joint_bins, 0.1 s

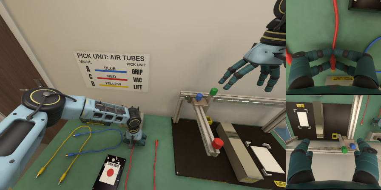R joints 129 50 -105 78 -69 110 119, 493 -316 408, 0 0 -100, 0 100 0, 112, tips 19 -66 131, 19 66 131, -19 66 131, -19 -66 131. L joints 92 21 -123 92 93 -58 -25, 451 81 11, -3 0 -100, 6 100 0, 0, tips 19 6 108, 19 -8 108, -19 -12 108, -19 11 107. Torso joints 769. Base. Camera 140 7 620, 77 7 -63, 9 -100 0

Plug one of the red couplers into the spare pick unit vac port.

128 128 128 128 128 128 128 255 128 128 128 128 128 128 128 128 128 128 128 128 131 129 131 127 131 124 125 0 128 128 128 128 128 128 128 128 128 128 128 128 128 128 128 128
